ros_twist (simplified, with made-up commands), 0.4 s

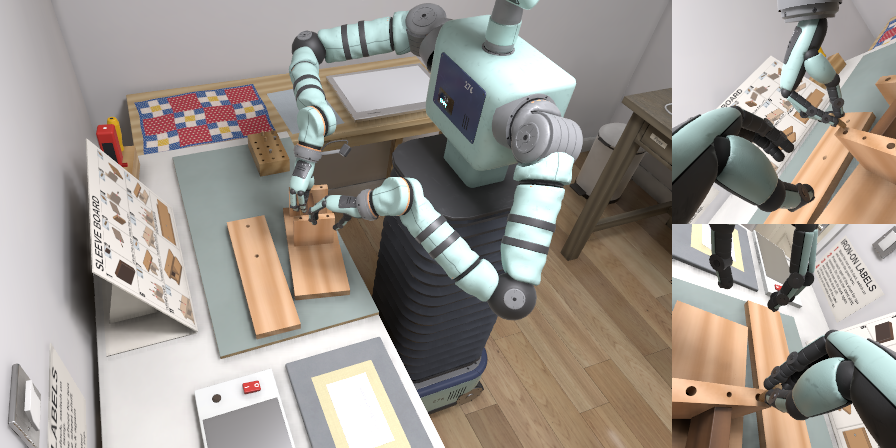R 435 -10 1016, 0 0 -100, 71 70 -1, 0, tips 13 34 104, 21 44 106, 6 44 105. L 408 82 1042, 26 -25 -93, -83 44 -35, 36, tips 13 -15 105, 18 -64 106, 4 -64 105. Base. Camera 721 860 1867, -28 -65 -70, -93 35 5

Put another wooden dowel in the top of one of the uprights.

right_twist: {linear: {x: 0.000, y: 0.010, z: -0.004}, angular: {x: 0.00, y: 0.00, z: 0.00}}
right_gripper: {position: 0.000}
right_thumb: {thumb_x: 0.000, thumb_y: 0.000, thumb_z: 0.000}
right_index: {index_x: 0.000, index_y: 0.000, index_z: 0.000}
right_middle: {middle_x: 0.000, middle_y: 0.000, middle_z: 0.000}
left_twist: {linear: {x: 0.000, y: 0.000, z: 0.000}, angular: {x: 0.00, y: 0.00, z: 0.00}}
left_gripper: {position: 0.037}
left_thumb: {thumb_x: 0.000, thumb_y: 0.000, thumb_z: 0.000}
left_index: {index_x: 0.000, index_y: 0.000, index_z: 0.000}
left_middle: {middle_x: 0.000, middle_y: 0.000, middle_z: 0.000}
cmd_vel: {linear: {x: 0.000, y: 0.000}, angular: {z: 0.000}}
